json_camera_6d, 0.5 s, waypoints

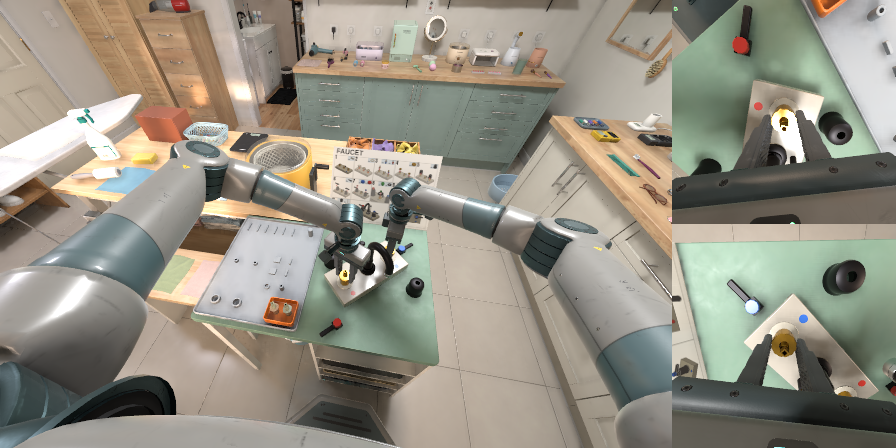R 191 90 854, 0 67 74, -33 70 -63, 38. L 31 166 787, 0 67 75, -81 -43 39, 39. Base. Head 10 48. Camera 777, 0 -67 -75
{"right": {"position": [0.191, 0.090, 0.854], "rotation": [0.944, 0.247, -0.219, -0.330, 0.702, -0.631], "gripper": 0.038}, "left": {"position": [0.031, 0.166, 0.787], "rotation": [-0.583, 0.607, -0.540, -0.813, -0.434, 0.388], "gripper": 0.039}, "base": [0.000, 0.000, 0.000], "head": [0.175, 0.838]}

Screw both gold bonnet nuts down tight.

{"right": {"position": [0.192, 0.090, 0.855], "rotation": [0.944, 0.246, -0.218, -0.329, 0.702, -0.631], "gripper": 0.054}, "left": {"position": [0.031, 0.165, 0.786], "rotation": [-0.586, 0.605, -0.539, -0.810, -0.436, 0.391], "gripper": 0.054}, "base": [0.000, 0.000, 0.000], "head": [0.175, 0.838]}
